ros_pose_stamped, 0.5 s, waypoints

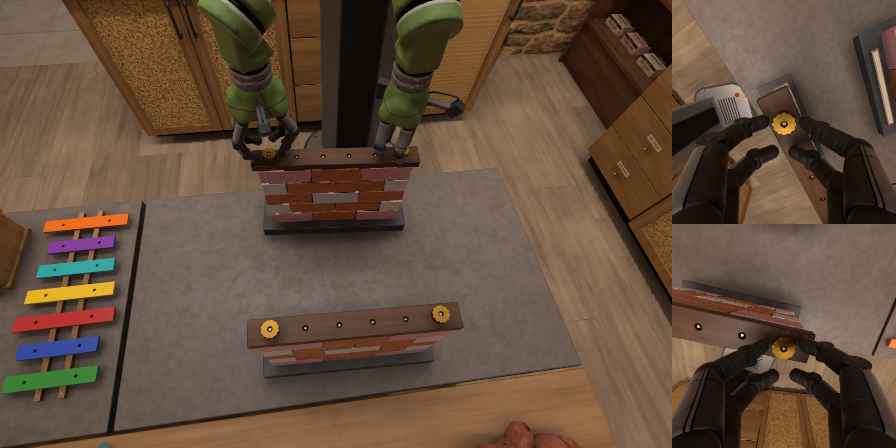R 587 -82 264, 0 0 -100, 48 -88 0, 33, tips 18 -24 147, 18 25 147, -18 14 144, -18 -14 143. L 534 150 265, 0 0 -100, 98 -19 0, 32, tips 18 24 146, 18 -24 146, -18 -13 143, -18 13 143. Base. Camera 999 124 782, -47 -8 -88, -21 98 2
right_pose: {position: {x: 0.5867, y: -0.0825, z: 0.2645}, orientation: {x: 0.969, y: 0.249, z: 0.000, w: 0.001}}
right_gripper: {position: 0.0328}
right_thumb: {thumb_x: 0.0185, thumb_y: -0.0242, thumb_z: 0.1465}
right_index: {index_x: 0.0184, index_y: 0.0246, index_z: 0.1466}
right_middle: {middle_x: -0.0184, middle_y: 0.0138, middle_z: 0.1437}
right_ring: {ring_x: -0.0184, ring_y: -0.0136, ring_z: 0.1435}
left_pose: {position: {x: 0.5341, y: 0.1499, z: 0.2651}, orientation: {x: -0.771, y: -0.636, z: 0.002, w: 0.001}}
left_gripper: {position: 0.0322}
left_thumb: {thumb_x: 0.0184, thumb_y: 0.0239, thumb_z: 0.1463}
left_index: {index_x: 0.0184, index_y: -0.0242, index_z: 0.1461}
left_middle: {middle_x: -0.0184, middle_y: -0.0134, middle_z: 0.1429}
left_ring: {ring_x: -0.0184, ring_y: 0.0132, ring_z: 0.1430}
base: {forward: 0.0000, left: 0.0000, turn_left: 0.000}

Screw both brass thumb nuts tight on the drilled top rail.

right_pose: {position: {x: 0.6025, y: -0.0922, z: 0.2653}, orientation: {x: 0.697, y: 0.717, z: 0.000, w: 0.000}}
right_gripper: {position: 0.0361}
right_thumb: {thumb_x: 0.0185, thumb_y: -0.0258, thumb_z: 0.1465}
right_index: {index_x: 0.0184, index_y: 0.0261, index_z: 0.1469}
right_middle: {middle_x: -0.0184, middle_y: 0.0247, middle_z: 0.1462}
right_ring: {ring_x: -0.0184, ring_y: -0.0256, ring_z: 0.1464}
left_pose: {position: {x: 0.5520, y: 0.1566, z: 0.2653}, orientation: {x: -0.313, y: -0.950, z: 0.001, w: 0.001}}
left_gripper: {position: 0.0360}
left_thumb: {thumb_x: 0.0184, thumb_y: 0.0270, thumb_z: 0.1467}
left_index: {index_x: 0.0184, index_y: -0.0266, index_z: 0.1470}
left_middle: {middle_x: -0.0184, middle_y: -0.0254, middle_z: 0.1464}
left_ring: {ring_x: -0.0184, ring_y: 0.0247, ring_z: 0.1461}
base: {forward: -0.0002, left: -0.0001, turn_left: 0.000}
